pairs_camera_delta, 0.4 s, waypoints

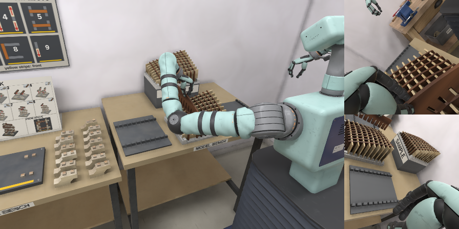R 645 -205 1136, -4 86 52, -89 -26 36, 13, tips 13 26 105, 18 52 106, 3 52 106. L 72 -98 1064, 0 83 55, -91 23 -35, 1, tips 13 -31 104, 18 -45 106, 3 -45 106. Base. Camera 658, 4 -85 -52

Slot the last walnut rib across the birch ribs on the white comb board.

R: position x=+1 y=+0 z=+0 grip=+1 thumb thumb_x=+0 thumb_y=+0 thumb_z=+0 index index_x=+0 index_y=+0 index_z=+0 middle middle_x=+0 middle_y=+0 middle_z=+0 | L: position x=-8 y=+12 z=+4 rotation rx=-0.2 ry=+1.3 rz=+0.8 grip=-1 thumb thumb_x=+0 thumb_y=-11 thumb_z=-4 index index_x=-1 index_y=+6 index_z=-2 middle middle_x=+0 middle_y=+5 middle_z=-2 | base forward=+0 left=-1 turn_left=+0.0
